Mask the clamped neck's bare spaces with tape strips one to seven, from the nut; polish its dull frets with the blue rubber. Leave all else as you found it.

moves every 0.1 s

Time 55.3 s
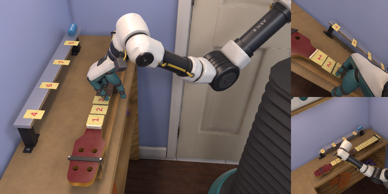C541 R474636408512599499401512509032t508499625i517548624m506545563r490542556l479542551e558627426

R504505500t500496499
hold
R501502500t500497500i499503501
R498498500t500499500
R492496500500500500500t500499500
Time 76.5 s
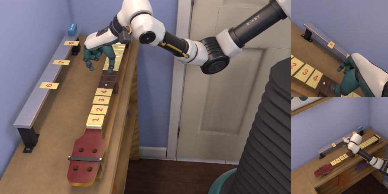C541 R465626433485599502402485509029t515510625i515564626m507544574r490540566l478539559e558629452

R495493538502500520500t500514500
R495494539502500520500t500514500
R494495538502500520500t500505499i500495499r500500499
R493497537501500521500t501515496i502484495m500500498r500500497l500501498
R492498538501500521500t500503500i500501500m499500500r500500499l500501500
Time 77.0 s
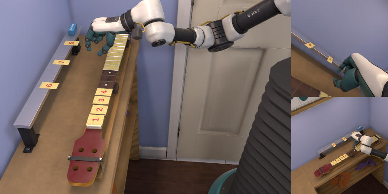C541 R460623452452587505413451508008t515528624i516559624m507544574r490540565l479539559e570627483

R490500537502500521500r500500501
R488503536502500521500m500500501l500500501
R487506534501500520500
R489508527501500516500
R491508519501500512500
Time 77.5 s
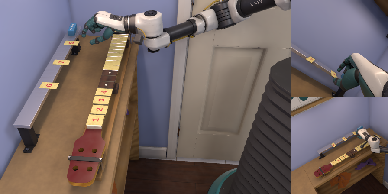C541 R454623470425566507434425506010t515529625i515564625m506544574r490540566l478540560e577617501

R495506509501500507500
hold
hold
hold
R494506500499500500500
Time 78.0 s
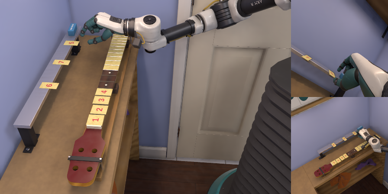C541 R452624473422561507439421505010t515529625i515564625m506544574r490540566l478540560e577617501

R488512501
R485513500
R486509500
R487505500
R489503501
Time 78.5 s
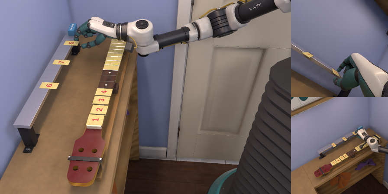C541 R445629473422562507439421506010t515529625i515564625m506544574r490540566l478540560e573622493

R493501500
R496500500
hold
R500500499
hold
hold
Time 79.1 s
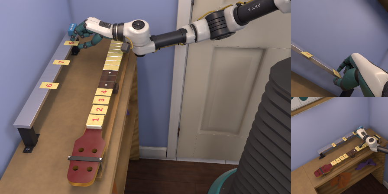C541 R442629474422562507439421506010t515529625i515564625m506544574r490540566l478540560e572623491

hold
Rt500506500i500495500
hold
Rt500506500i501494500
Rt500506500i501494500
Rt500505500i501495500
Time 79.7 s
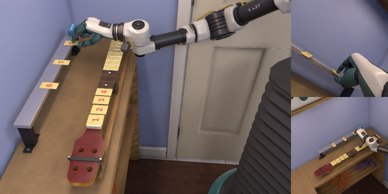C541 R442629474422562507439421506000t515537625i516557626m506544574r490540566l478540560e572623491

Rt500505500i501494500
Rt500505500i501495500
Rt500504499i500495499r500500499
Rt500505498i500495498m500500497r500500497l500500498
hold
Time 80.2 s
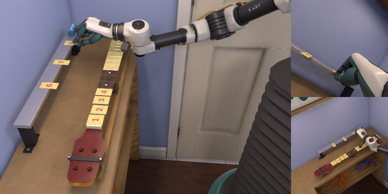C541 R442629474421562507439421506000t515539625i516552626m506544573r490540564l478540559e571623491

R500499500m500500497r500500497l501500497
R500497500i500498499m500500497r500501498
R499494500r500501498l500500498
R498492500m500500498r500501498
R497490500
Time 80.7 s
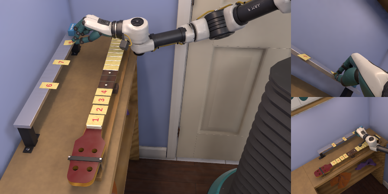C541 R441626474422562507439421506000t515540624i517551625m507544569r490541561l478540556e571623490

R496490499
R496490499
R496490499
R497489500
R499487500
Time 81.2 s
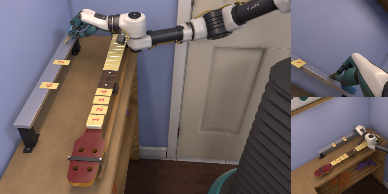C541 R439621474422562507439421506000t515540624i517551625m507544569r490541561l478540555e568622489

R501487500
R504491499
R505495498
hold
hold
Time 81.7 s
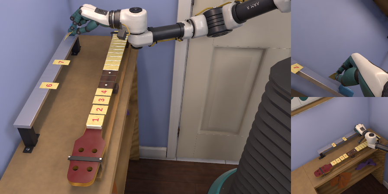C541 R440617474422562507439421506000t515540624i517551625m507544569r490541561l478540555e569620491

hold
R509499491500500499500
R518498480499501497500
R525498469498501496500
R528499462498502495500
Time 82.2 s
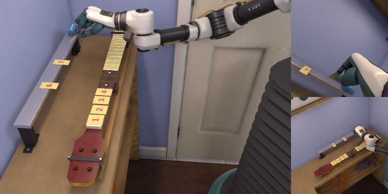C541 R448617465424565507436424508000t515540624i517551625m507544569r490541561l478540555e571622491

R528501459499502495500
R527501457499502494500
R526503457499501494500
R526505456498501494500
R524507457498502495500
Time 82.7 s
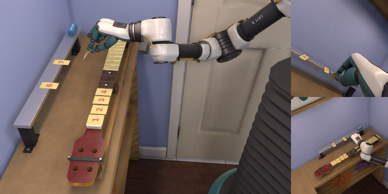C541 R461619444431572507429431512000t515540624i517551625m507544569r490541561l478540555e575635474

R523509457498502495500
R522513458499501494500
R521517461499501494500
R516518473499501496500
R510516486499501498500
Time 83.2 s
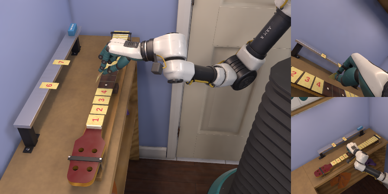C541 R471625426437578507424437515000t515540624i517551625m507544569r490541561l478540555e582645448

R504510496
hold
hold
hold
R501503499
